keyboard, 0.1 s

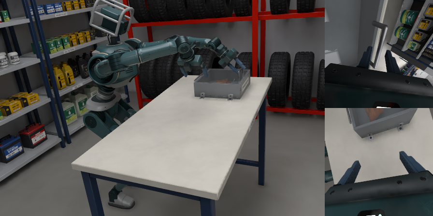R 120 427 1457, 27 84 48, 87 0 -49, 100. L 389 483 1651, 63 71 -31, 64 -70 -31, 34. Base. Camera 1410, -4 37 93, 99 11 0

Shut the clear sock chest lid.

L> a11 r12 w5
